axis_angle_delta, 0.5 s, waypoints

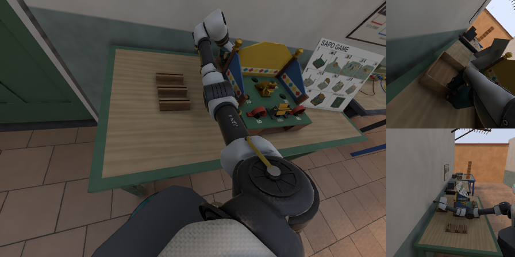R 494 -718 36, -7 -15 -99, -44 -88 17, 0, tips 15 39 124, 24 52 126, 5 53 125, -9 41 58, -20 39 54. Base. Head -46 46. Camera 196 -63 408, 23 -50 -84, -68 -70 22

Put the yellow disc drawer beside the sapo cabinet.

position: 0.0 0.1 0.5; rotation: -0.56 0.83 -0.02 0.5; thumb: 0.5 3.6 -2.0; index: -0.6 -2.1 -1.1; middle: -0.1 -1.7 -1.0; ring: 0.0 0.0 0.0; little: 0.1 0.0 0.0
base: 0.0 0.0 0.0
